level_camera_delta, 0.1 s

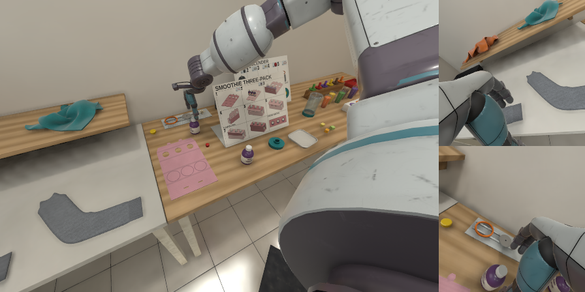R -133 432 692, 0 100 0, -39 0 92, 84, tips 21 6 153, 30 110 154, 6 110 154. L -506 377 21, 0 100 0, 76 0 -66, 84, tips 21 -6 154, 30 -110 154, 6 -110 154. Base. Head -49 45. Camera 572, 0 70 71, 100 0 0

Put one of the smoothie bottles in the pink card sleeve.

R496536504500500500499t500500500i500500500m500500500 L500500500500500500501t500500500i500500500m500500500 B500500500
